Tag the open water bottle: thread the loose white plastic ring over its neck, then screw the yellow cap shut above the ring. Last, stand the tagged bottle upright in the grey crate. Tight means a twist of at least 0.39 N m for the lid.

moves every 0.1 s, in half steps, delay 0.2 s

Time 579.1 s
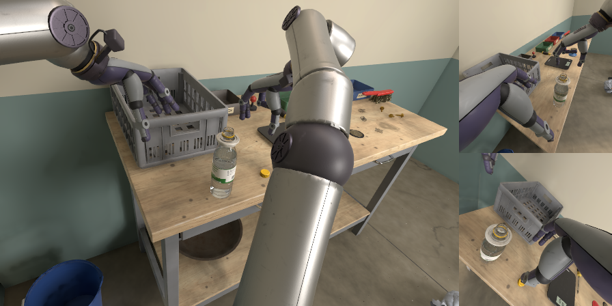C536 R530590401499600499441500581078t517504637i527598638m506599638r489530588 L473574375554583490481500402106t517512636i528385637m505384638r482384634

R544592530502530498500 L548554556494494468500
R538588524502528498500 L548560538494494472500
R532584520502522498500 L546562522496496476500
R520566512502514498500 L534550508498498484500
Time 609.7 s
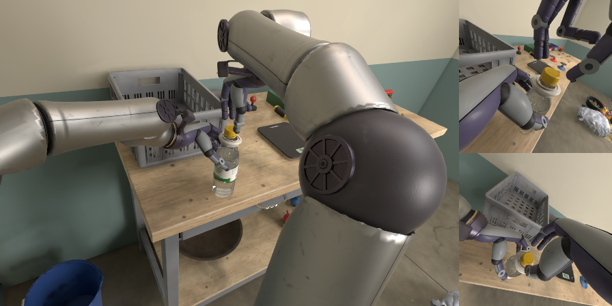C536 R508579386500600500470500595046t516520637i525583638m506583638r489531588 L508603386578562489487500401063t517488637i526410639m506407638r485414634

R500510500 Lt500499500m500501500
Lt500489498i499507499m500504499r500500499
Lt501478497i499514499m500508499r500503500
Lt502471494i499518498m500510498r500505500
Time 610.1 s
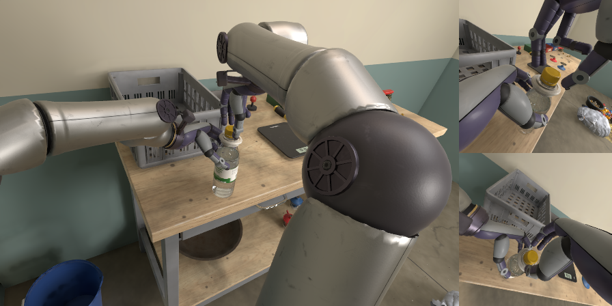C536 R508582386500600500470500595046t516520637i525583638m505583638r489531588 L508603386578562489486499401060t517485637i526409638m506408638r485413634

Rt500503500i500497500m500497500
R500502500t500505500i499494500m500495500 Lt502471493i498520497m500512498r500505499
R498504500m500495500 Lr500506499
Rt500504500i499494500m500495500
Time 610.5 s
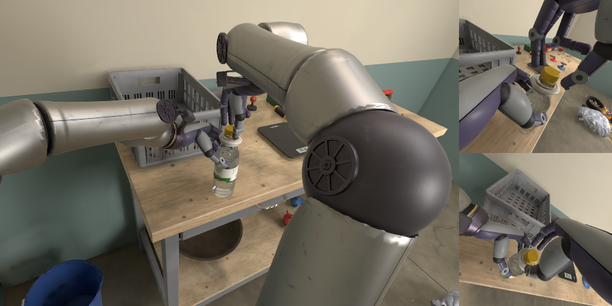C536 R508582386500600500470500595043t516522637i525581638m506581638r489531588 L508604386578562489486499401054t517481637i526412638m505410638r485414634

Rt500504500i499494500m500495500 Lm500510498
Rt500504500i499494500m500495500
Rt500499500i499494500m500495500
Rt500499500i499494500m500495500
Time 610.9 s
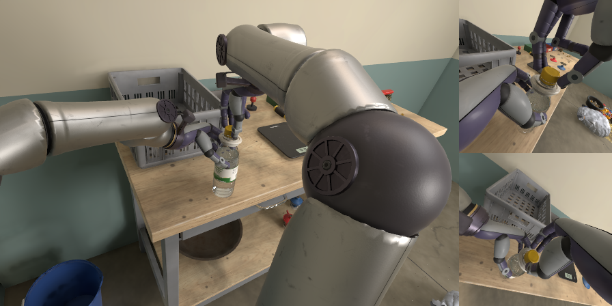C536 R508582386500600500470500595031t516526637i524573638m505574638r489531588 L508603386578562489486500401053t517481637i526413638m505411638r485415634

Ri500499500m500495500
Rm500495500
Rm500495500
Rt501507499i500494499m500498499
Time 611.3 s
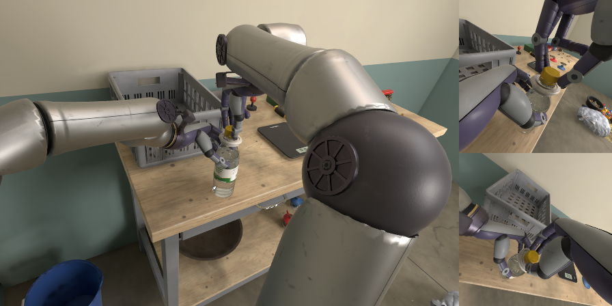C536 R508582386500600500470500595028t516525637i524570639m505568638r489531588 L508603386578562489486500401053t516481637i526413638m505411638r485415634

Rt501515497i499491498m500495497r500499496
R500502500500502500500t502521495i499489497m500492496r500498495
R500500500500514500500t502523494i499488496m500490495r500499495
R500500500500528500500i499487496r500499495
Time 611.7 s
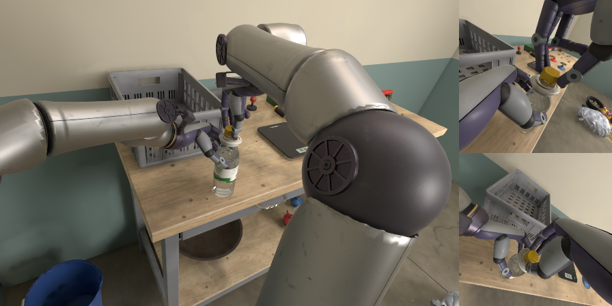C536 R508582386500600500470500595024t516527637i524568638m506567638r489530586 L508603386578562489486500401053t516481637i526413638m505411638r485415634

R500500500500536500500r500499495
R500500500500536500500t505523493r500499495 L500500500
R500500500500522500500t507526492i499486495m500488494r500499495
Rt508529491i499485494m500486493r500499495
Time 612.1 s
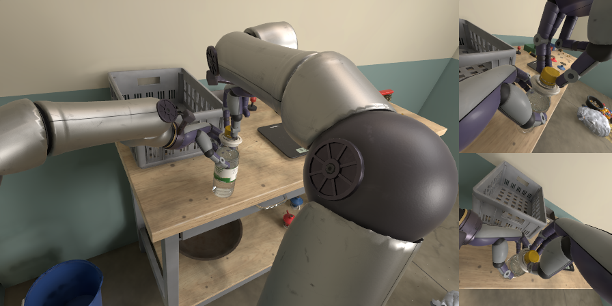C536 R508582386500600500491500600023t512527637i524567638m506567638r489528580 L508603386578562489486500401053t516481637i526413638m505411638r485415634

Rt509530490m500485493r500499495
Rr500500495
Rt510530490
hold
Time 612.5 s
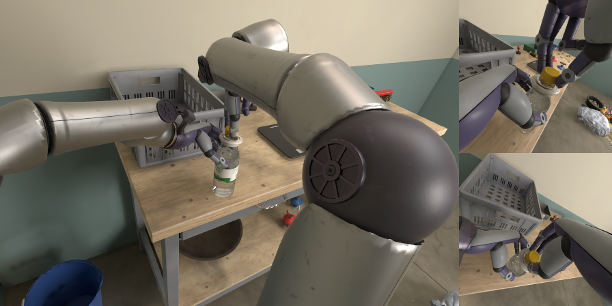C536 R508582386500600500496500600022t512528636i524567638m506567637r489527573 L508603386578562489486500401053t516481637i526413638m505411638r485415634

R500498500500504500500
R500498500500514500500
R500498500500520500500
R500498500500516500500
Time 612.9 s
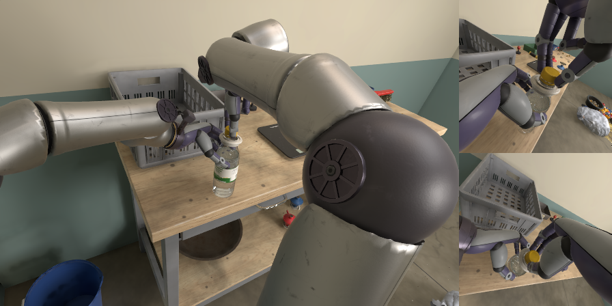C536 R508582386500600500498500600022t513528636i524567638m506567637r489528571 L508603386578562489486499401053t516481637i526413638m505411638r485415634

Rt512530490 Lt504471493
hold
hold
Rt514530490
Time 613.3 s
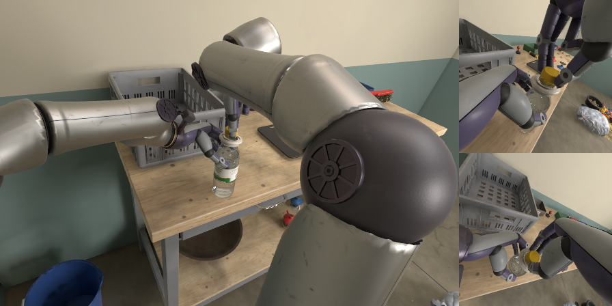C536 R508582386500600500507500600022t511528636i524567638m506567638r489528571 L508603386578562488486499401053t516481637i526413638m505411638r485415634

R502498500
hold
hold
Rt515530490
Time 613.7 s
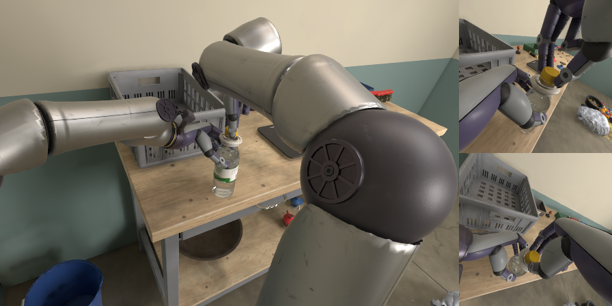C536 R508582386500600500506500600022t512528636i524567638m506567638r489528571 L508603386578562488486499401053t516481637i526413638m505411638r485415634

hold
hold
R500496500500510500500
R500496500500516500500
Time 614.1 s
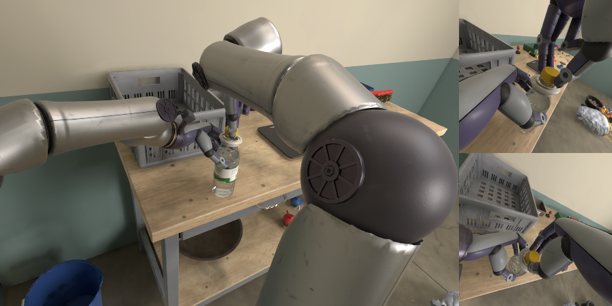C536 R508582386500600500506500600022t513528636i524567638m506567638r489528571 L508603386578562488485499401053t516481637i526413638m505411638r485415634

R500496500500512500500t516531489i499485494
hold
R500498500500504500500
Lt506471493i499518497r500505499
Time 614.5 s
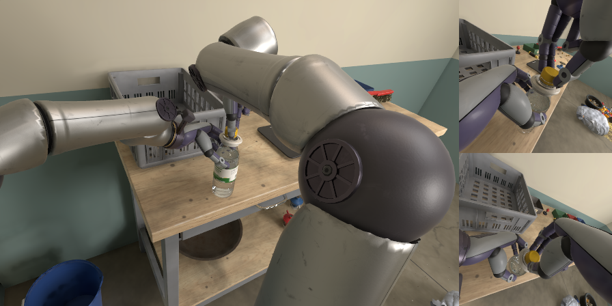C536 R508582386500600500513500599022t512528636i524567638m506567638r489528571 L508603386578562488485499401053t515481636i526413638m506411638r485415634

hold
hold
R500496500498492500500t509516497i499492498m500492497
R500496500498482500500t500499500i500499500m500499500
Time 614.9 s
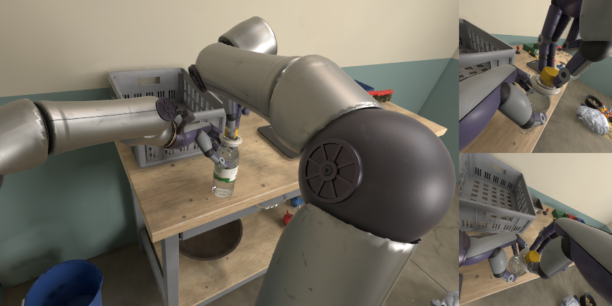C536 R508582386500600501513499599022t513528636i524567638m506567638r489528571 L508603386578562488485499401053t516481636i526413638m506411638r485415634

R502498500500484500500i500501500m500501500
R502498500500490500500t500499500i500501500m500501500
R500500500500496500500t501499499i500502499m500502499
R502500498t501498499i500502499m500502499
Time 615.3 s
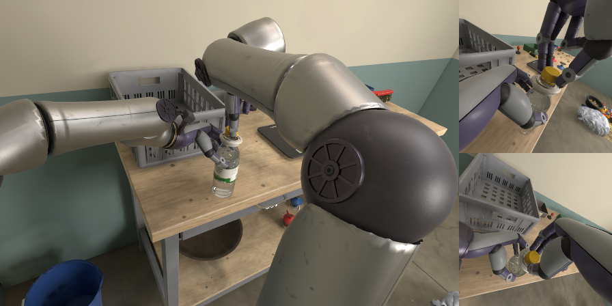C536 R508582386500600500500500600027t512526637i524569638m505570639r489528571 L508604386578562489486500401053t518482637i526413638m505411638r485416633

R508498498500502508500t502493500i501511500m500510499r500500507
R516496498500502516500t503490501i502517500m500514500r500501510
R524496496502504524500t503487501i502520500m500517500r500502510
R528498496502506530500t502485500i502517500m500517500r500502510 Lt502471493r500504500
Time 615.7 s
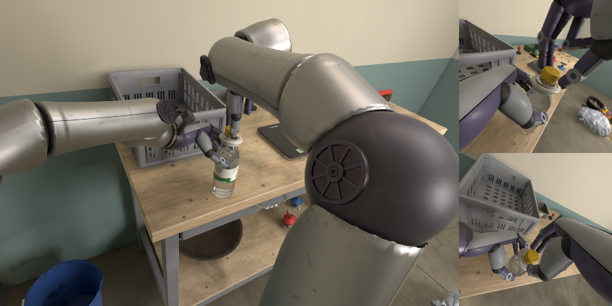C536 R509581386494600500501500600043t514520636i525580638m505579638r489528577 L508604386578562489486500401053t518482637i526413638m506411638r485416633

R528500496502506532500t501484500i501515500m500517500r500502507
R528504496502504532500t501483500i501515500m500517500r500501505
R528506496502506532500i501514500m500516500
R526512496502506532500t500491500m500511500
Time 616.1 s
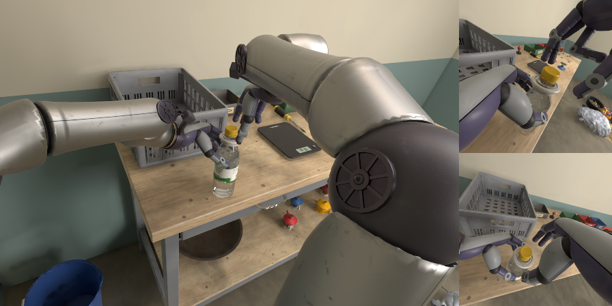C536 R514581385470595503505499600084t516500637i527601638m505601638r489530587 L508604386578562489487500401053t518482637i526413638m506411638r485416634

R526516496502506532500i500505500
R524520496502506532500
R522522498502506532500
R522524498502504532500
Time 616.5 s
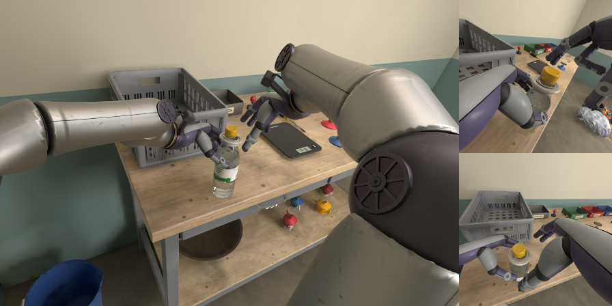C536 R519584384448585506510499599104t516491637i528611638m505612638r489530588 L508604386578562489487500401053t518482637i526413638m505411638r485416634

R518520496502504526500 Lt501471493i499518497
R514514496502504520500
R506508498500502512500
R502504500
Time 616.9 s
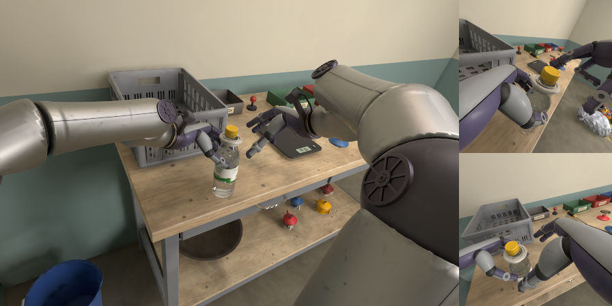C536 R522588383432573510514499599104t516491637i528611638m505612638r489530588 L508604386578562489487500401053t517482637i526413638m506411638r485416634

hold
hold
hold
hold
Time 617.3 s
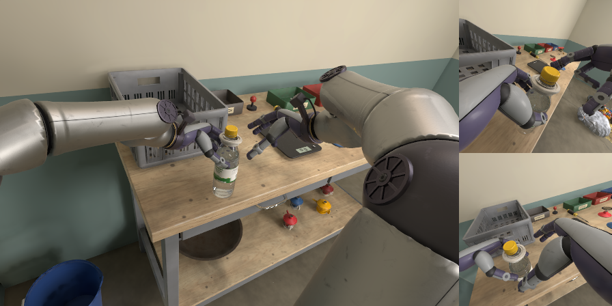C536 R522588383431572510514500599104t516491637i528611638m505612638r489530588 L508604386578562489487499401053t517482637i526413638m506411638r485416634

R498502502
hold
hold
hold
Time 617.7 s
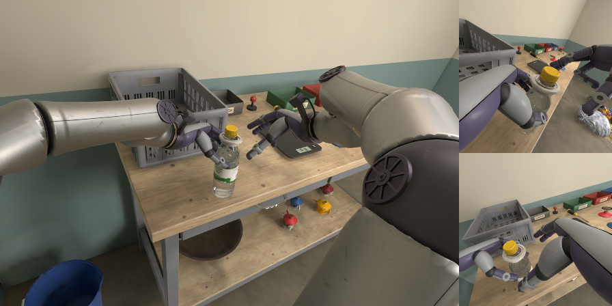C536 R522588384431572510514500599104t516491637i528611638m505612638r489530588 L508604386578562489487499401053t517482637i526413638m506411638r485416634

hold
Rt500499500i500501500m500501500r500502507
Rt501498500i500502500m500502500r499514526
Rt501497499i500503499m500503500r497544543
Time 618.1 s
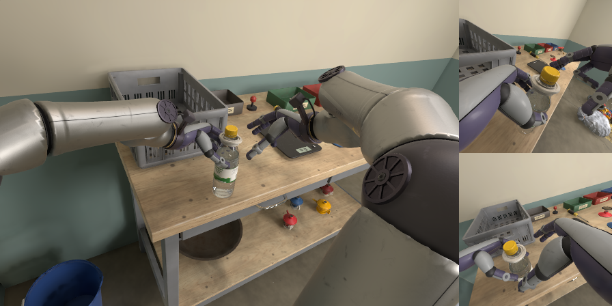C536 R522588384431572510514500599104t516491637i528612638m505612638r489531589 L508604386578562489487499401053t517482637i526413638m506411638r485416634

Rm500503500r494575537 Lt500471493i499518497r500505499
Rr494568519
hold
Rr498516498
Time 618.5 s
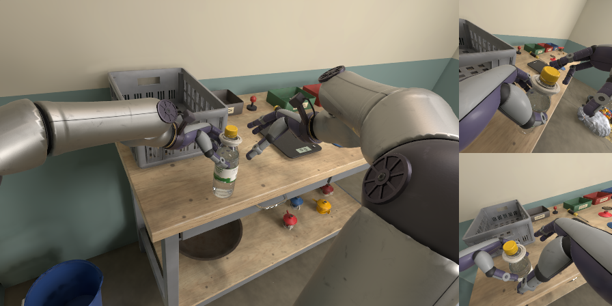C536 R522588384431572510514500599105t517488636i528615637m505615638r484600636 L508604386578562489487499401053t517482637i526413638m505411638r485416634

hold
Rt499510501i499495501m500495500r500497499 Lt500485498i500509499m500505499r500502500
Ri499490501m500490500r501490500 Lt501500500i500499500m500501500r500501500
Ri499495500m500495500r500495500 Lt500501500m500499500r500499500
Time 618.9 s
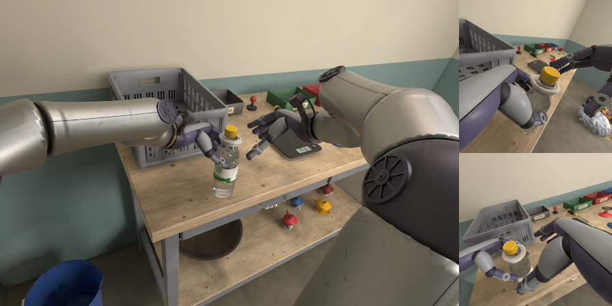C536 R522588384431572510514500599105t517490636i528613638m506614638r483614634 L508604386578562489487499401053t517482637i526413638m506411638r485416634

Ri500497500m500495500r500495500 Lt500501500i500498500m500498500r500498500
Rt500502500i500501500m500499500 Li500498500m500498500r500497500
Rt500506501i500497501m500498500 Lt500501500i500498500m500497500r500497500
Rt500501500i500501500m500500499 Lt500509500i501492500m500492500r499490500
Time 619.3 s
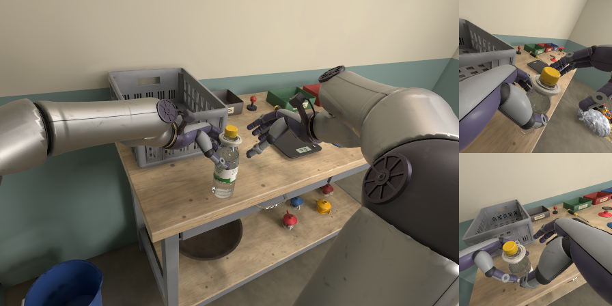C536 R522588384431572510514500599092t516498637i528607638m505607638r483606634 L508603386578562489487499401059t517485637i526410638m505409638r485414634

Rt500498500i500498500m500498500 Lt500516499i501488500m500487500r499486500
Lt500518500i501485500m500484500r499484500
Lt500513501i501487501m500484500r499484500
Lt500508500i501493500m500491500r499488500
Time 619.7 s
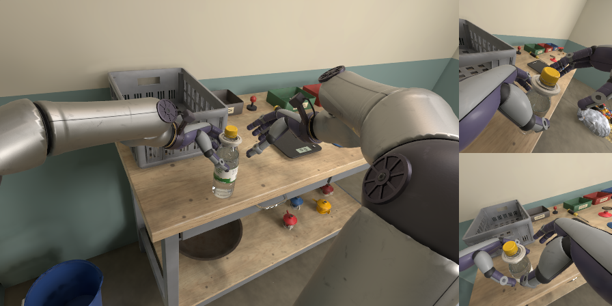C536 R522588384431572510514500599090t516499637i527605639m506605638r483606634 L508603386578562489487499401086t517500637i527398638m506396638r484400634

Lt500504500i500496500m500497500
Lm500501500
hold
hold
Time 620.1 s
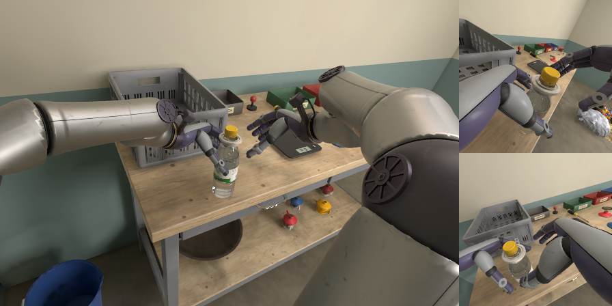C536 R522588384431572510514500599090t516498637i527605639m505605638r483606634 L508603386578562489487499401104t517509637i528389639m506387638r483388634

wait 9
L494492502
L480480502
L466468504
L456460506
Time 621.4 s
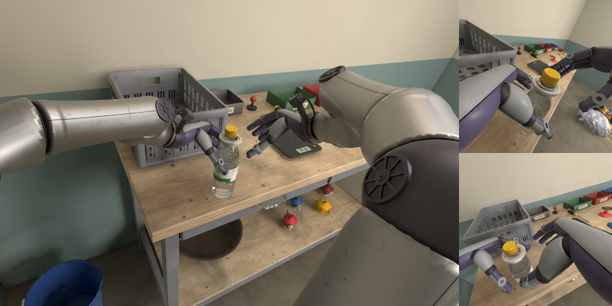C536 R522588384431572510514500599090t516498637i527605639m506605638r483605634 L506601386578562489487500401103t517509637i528389639m505388638r483388634

L446452502
L438452492
R496504500 L430452478500498500500
R488512502 L424458462500496500500
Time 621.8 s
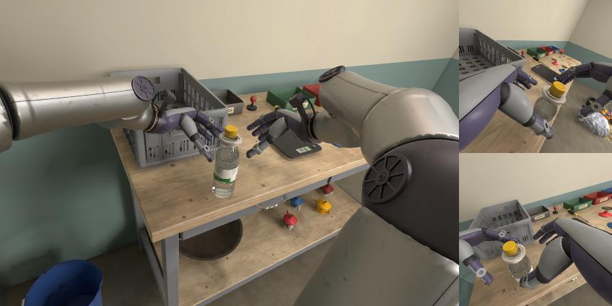C536 R522588384431572510514500599090t516498637i527605639m506605638r483605634 L495592386578562489487500401103t517509637i528389639m505388638r483388634

R482520502 L422462450500494500500
R476526504 L422466446500494500500
R472530504 L420464444500496500500
R472530504 L422466444500496502500
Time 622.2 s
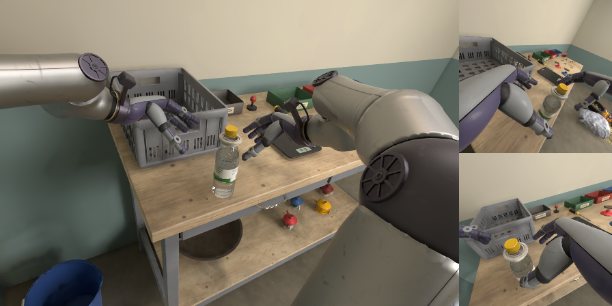C536 R518592384431572510514500599090t516498637i527605639m506605638r483605634 L478583376579561493491500400103t517509637i528389639m506388638r483388634

R472528504 L424468446498496502500
R472528506 L422468448498496500500
R474528506 L434472454500496500500
R478524504 L452478466500498502500
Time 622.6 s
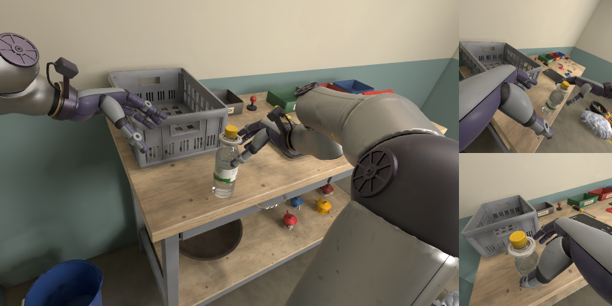C536 R512599385431572510514500599090t516498637i527605639m506605638r483605634 L460575365579561496495500400103t517509637i528389639m506388638r483388634

R486516502 L472488480
R494506500
L500498498500500500500
hold
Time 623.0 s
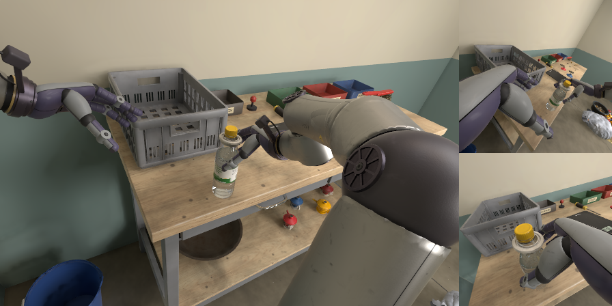C536 R509602386431572510514500599090t516498637i527605639m505605638r483605634 L453572360579562497496500400103t517509637i528389639m506388638r483388634

L500500500
Rt500505500i500497500m500495500r500495500
hold
Rm500495500r500495500
Rt500504500i500498500m500495500r500495500
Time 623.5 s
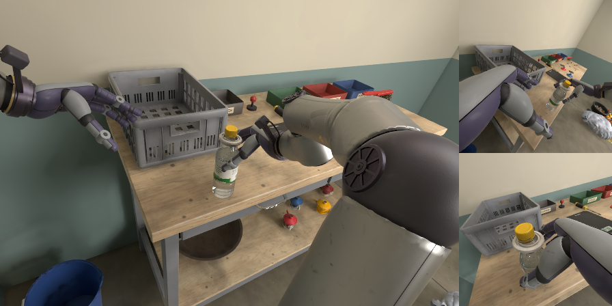C536 R509602386431572510514500599085t516501637i527603639m505602638r484603634 L453572360579561497497500400103t517509637i528389639m506388638r483388634

Rt500504500i500498500m500495500r500495500
Rt500504500i500498500m500495500r500495500
Rt500504500i500498500m500495500r500495500
Rt500504500i500498500m500495500r500495500
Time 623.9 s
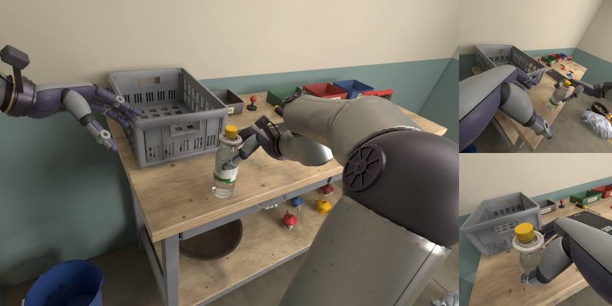C536 R509602386431572510514500599076t516506637i527600639m505596638r484597634 L453572360579562497497500400103t517509637i528389639m506388638r483388634

Rt500504500i500498500m500495500r500495500
Rt500499500i500498500m500495500r500495500
Ri500498500m500495500r500495500
Ri500498500m500495500r500495500
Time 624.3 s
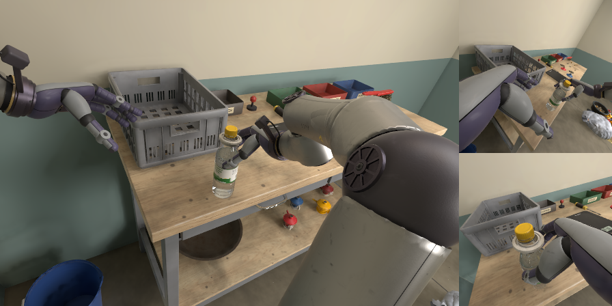C536 R509602386431572510514500599068t516509637i527598639m505589638r485590634 L453572360579562497496500400103t517509637i528389639m505388638r483388634

Ri500498500m500494500r500495500
Ri500497500m500494500r500495500
Rm500500499r500495500
Ri500498500r500495500
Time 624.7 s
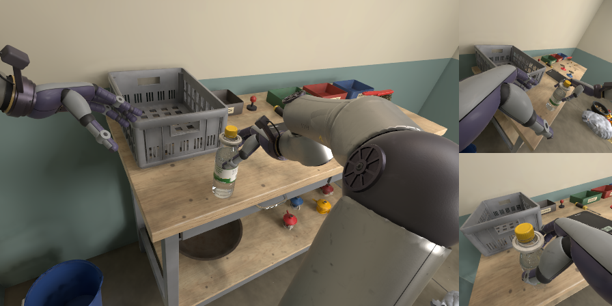C536 R509602386431572510514500599066t516507637i527596639m505584638r485584634 L453572360579562497497500400103t517509637i528389639m506388638r483388634

Ri500497500r500495500
Rr500495500
Ri500497499r500495500
Ri500497500m500500501r500495500
